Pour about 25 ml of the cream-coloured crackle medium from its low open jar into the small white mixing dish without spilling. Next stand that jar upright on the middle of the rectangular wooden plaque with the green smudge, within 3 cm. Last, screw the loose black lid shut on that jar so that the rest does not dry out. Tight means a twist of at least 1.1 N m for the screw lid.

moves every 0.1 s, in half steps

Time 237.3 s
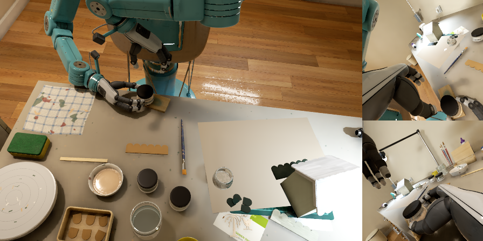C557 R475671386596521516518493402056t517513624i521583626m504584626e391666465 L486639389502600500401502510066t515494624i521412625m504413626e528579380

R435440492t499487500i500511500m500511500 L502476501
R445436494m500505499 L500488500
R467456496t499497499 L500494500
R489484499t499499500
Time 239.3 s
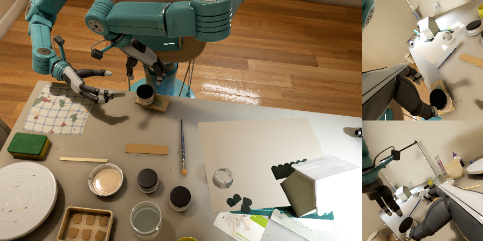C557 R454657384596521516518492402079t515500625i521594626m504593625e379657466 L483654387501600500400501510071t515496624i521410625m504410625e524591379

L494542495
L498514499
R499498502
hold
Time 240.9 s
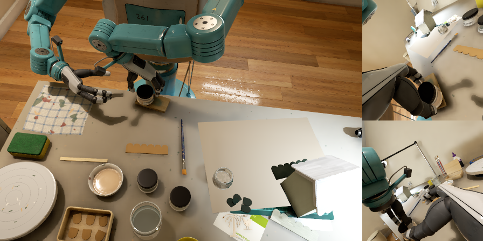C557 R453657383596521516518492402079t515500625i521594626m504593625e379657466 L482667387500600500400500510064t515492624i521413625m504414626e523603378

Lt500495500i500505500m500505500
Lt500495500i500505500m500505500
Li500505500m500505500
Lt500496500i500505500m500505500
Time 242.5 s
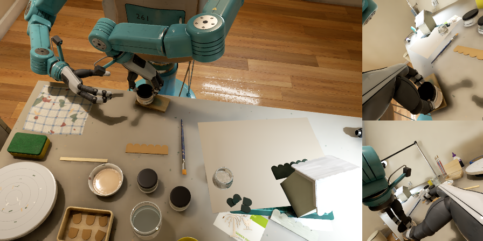C557 R453657383596521516518492402079t515500625i521594626m504593625e379657466 L482666386500600500400500510049t515485624i521422625m504422625e524603378

L523494498
L529498496
L526504497
L517508497
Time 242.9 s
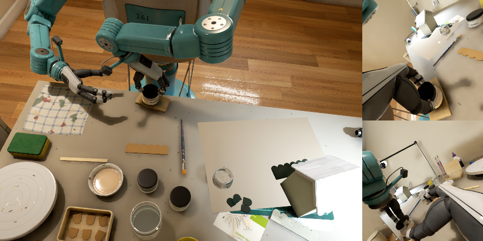C557 R453657383596521516518492402079t515500625i521594626m504593625e379657466 L487665386500600500400500510049t515485624i521422625m504422625e529602376

L507510499
L500508500
hold
L500500500
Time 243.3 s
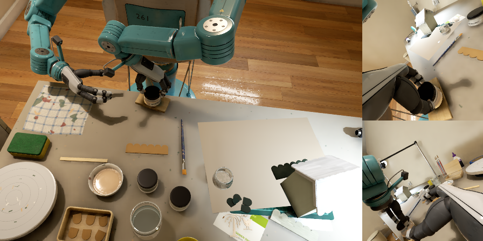C557 R453657383596521516518492402079t515500625i521594626m504593625e379657466 L488667386500600500400500510048t515485624i521422625m504422625e529603376

hold
hold
Lt501492499i500505499m500503499
Lt500499500i500501500m500501500
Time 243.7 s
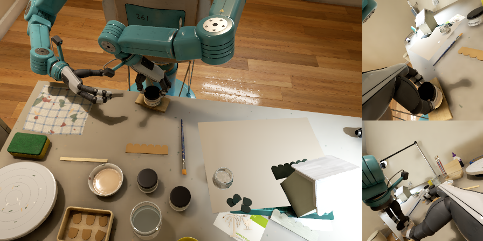C557 R453657383596521516518492402079t515500625i521594626m504593625e379657466 L488667386500600500400500510049t515486624i521422625m504422625e529603376

Lt500501500i500499500m500499500
Lt500501500i500498500m500498500
Lt500502500i500498500m500497500
Lt500502500i500497500m500497500
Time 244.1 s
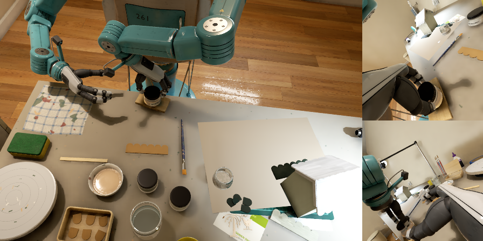C557 R453657383596521516518492402079t515500625i521594626m504593625e379657466 L488667386500600500400500510053t515488624i521419625m504420626e529603376

Lt500508500i500492500m500492500
Lt500509500i500490500m500490500
hold
hold
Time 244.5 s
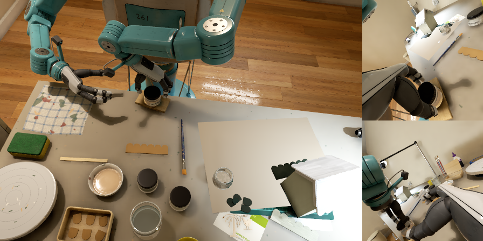C557 R453657383596521516518492402079t515500625i521594626m504593625e379657466 L488667386500600500400500510072t515496624i522410625m504410626e529603376

hold
hold
hold
hold
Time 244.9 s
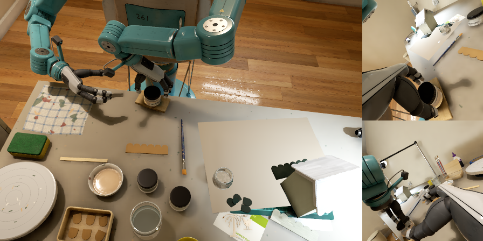C557 R453657383596521516518492402079t515500625i521594626m504593625e379657466 L488667386500600500400500510074t515498624i522409625m504409626e529603376

hold
hold
L500480500
L499454502
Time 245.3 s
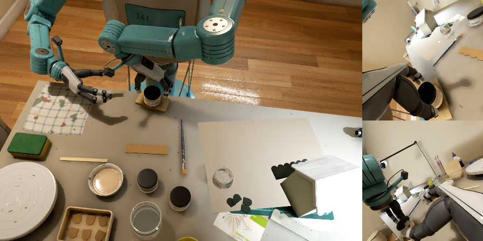C557 R453657383596521516518492402079t515500625i521594626m504593625e379657466 L488665386500600500400500510074t515498624i522409625m504409626e530602376

L500430500e506448501
L500414500e506424505
L501406498e504416511
L500410500e506414516
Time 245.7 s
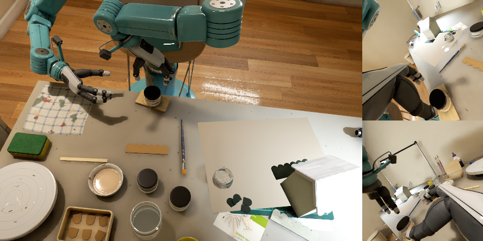C557 R453657383596521516518492402079t515500625i521594626m504593625e379657466 L488648386500600499400500510074t515498624i521409625m504409626e531588377

L500426500e505426518
L500446500e507448514
L500472500e503474508
hold
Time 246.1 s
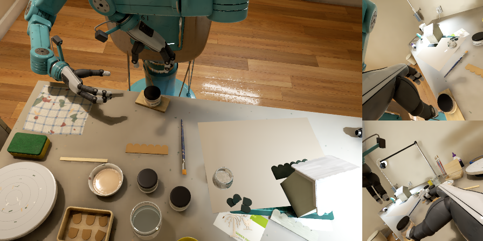C557 R453657383596521516518492402079t515500625i521594626m504593625e379657467 L488636386500600500400500510074t515498624i521409625m504409626e531577380

hold
L500500500
hold
hold
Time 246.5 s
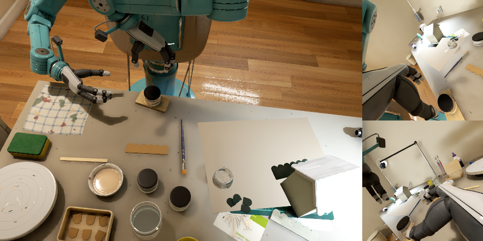C557 R453657383596521516518492402079t515500625i521594626m504593625e379657466 L488636386500600500400500510074t515498624i521409625m504409626e531576380

hold
hold
hold
hold
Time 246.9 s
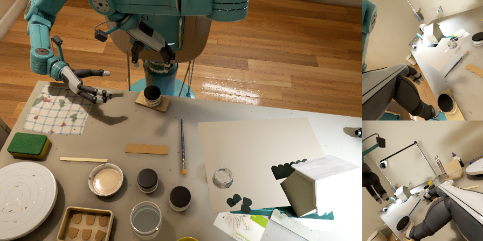C557 R453657383596521516518492402079t515500625i521594626m504593625e379657466 L488636386500600500400500510074t515498624i521409625m504409626e531576380

hold
hold
hold
hold
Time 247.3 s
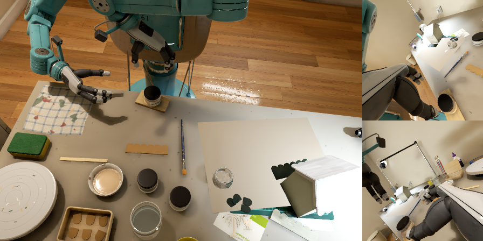C557 R453657383596521516518492402079t515500625i521594626m504593625e379657466 L488636386500600500400500510074t515498624i521409625m504409626e531577380

hold
hold
hold
hold
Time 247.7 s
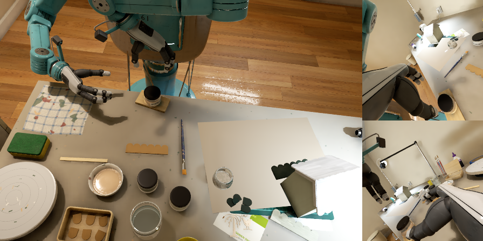C557 R453657383596521516518492402079t515500625i521594626m504593625e379657466 L488636386500600500400500510074t515498624i521409625m504409626e531577380

done
